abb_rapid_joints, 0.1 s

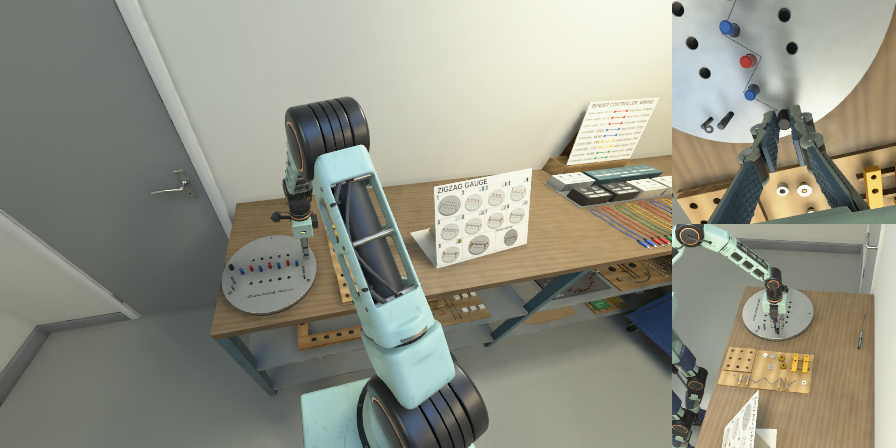R joints -16 43 -4 96 4 41 101, 544 119 45, 0 0 -100, 100 -1 0, 14. Torso joints 441. Base. Camera 1 119 694, 71 -15 -69, -20 -98 0
MoveAbsJ [-15.9,43.4,-3.8,95.5,3.8,41.3,100.8], vmax, fine, tool0;
g_MoveTo 14.5;
Set_torso [440.8];
Set_base [0.0,0.0,0.0];

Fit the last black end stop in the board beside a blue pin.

MoveAbsJ [-15.9,43.9,-3.8,95.6,3.9,40.8,100.7], vmax, fine, tool0;
g_MoveTo 0.0;
Set_base [-0.1,0.0,0.0];
